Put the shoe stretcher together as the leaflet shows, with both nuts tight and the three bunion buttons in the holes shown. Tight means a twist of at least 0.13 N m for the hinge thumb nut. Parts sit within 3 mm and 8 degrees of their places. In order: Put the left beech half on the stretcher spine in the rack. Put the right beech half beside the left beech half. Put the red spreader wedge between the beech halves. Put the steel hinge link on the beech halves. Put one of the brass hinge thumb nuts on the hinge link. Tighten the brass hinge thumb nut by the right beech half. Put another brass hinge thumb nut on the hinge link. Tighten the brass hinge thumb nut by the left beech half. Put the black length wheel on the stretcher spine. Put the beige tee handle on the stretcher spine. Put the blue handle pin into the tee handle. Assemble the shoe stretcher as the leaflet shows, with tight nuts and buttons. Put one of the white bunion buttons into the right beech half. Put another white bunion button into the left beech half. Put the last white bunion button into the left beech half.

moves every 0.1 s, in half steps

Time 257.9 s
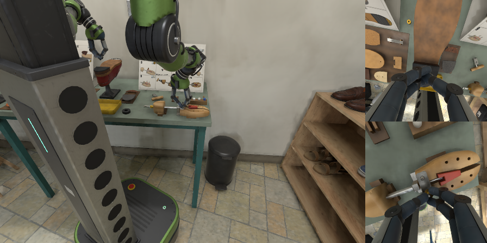C534 R499603437506600498595494468000t500496642i512514646m488507646e484518357 L390561489500600500600500504000t500498642i512501644m488501644e396517406

R506502499502506499500 Lt500496498
R506502499502508499500 Lt500497499i500503499m500503499
R506502499500512500500 Lt500494497i500505498m500505498
R506502499500516500500 Lt500495497i500504498m500504498
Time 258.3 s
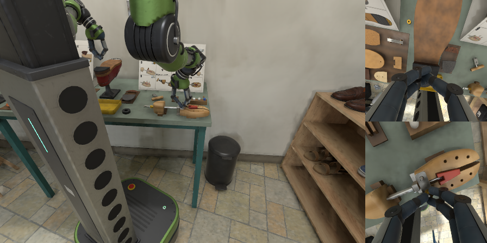C534 R499603437506600498593494464000t500496642i512514646m488507646e483518356 L390561489500600500600500504000t500498642i512501644m488501644e396517406

R506502499499516498500 Lt500502501i500499501m500499501
R506502499501518497500 Lt500501501
R506502499502518499500 Lt500499500i500501500m500501500
R506502499502518499500 Lt500503502i500497501m500497501
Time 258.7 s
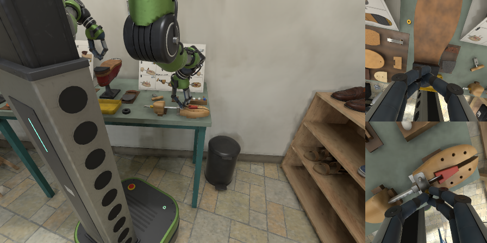C534 R499603437506600497589493455000t500496642i512514646m488507646e483518355 L390561489500600500600500504000t500499643i512501645m488500645e396517406

R506502499500518500500 Lt500506502i500495501m500495501
R504502500500518500500
R504502500500518500500 Lt500504502i500497501m500497501
R505502497502516499500 Lt500491495i500508496m500508496
